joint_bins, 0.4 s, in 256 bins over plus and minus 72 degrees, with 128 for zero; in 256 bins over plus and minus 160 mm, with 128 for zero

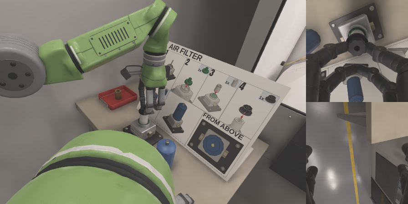R joints -13 -39 60 93 142 115 142, 442 -118 997, 34 8 -94, 92 21 34, 126, tips 18 -74 147, 18 74 147, -18 74 147, -18 -74 147. L joints 2 11 44 56 125 142 25, 569 214 1004, 0 -1 -100, 13 99 -1, 20, tips 19 17 146, 18 -19 147, -18 -5 142, -18 6 142. Torso joints 833. Base. Camera 360 -178 1338, 40 71 -58, 90 -43 8

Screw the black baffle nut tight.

128 128 128 128 128 128 128 255 128 128 128 128 128 128 128 128 128 128 128 128 125 120 143 118 133 122 51 11 128 128 128 128 128 128 128 128 128 128 128 128 128 128 128 128
